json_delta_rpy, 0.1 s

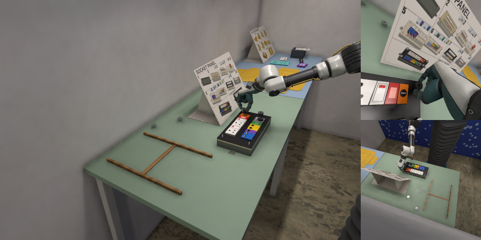R 316 -690 66, 0 0 -100, 53 -85 0, 13, tips 18 27 124, 15 66 125, 7 45 69, -10 42 62, -21 41 56. Base. Camera 667 354 599, -2 -87 -48, -100 5 -4

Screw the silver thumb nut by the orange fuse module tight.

{"arm": {"grip": 0.17, "thumb": {"thumb_x": -6.0, "thumb_y": 1.0, "thumb_z": -0.2}, "index": {"index_x": 4.9, "index_y": -0.9, "index_z": -0.2}}}
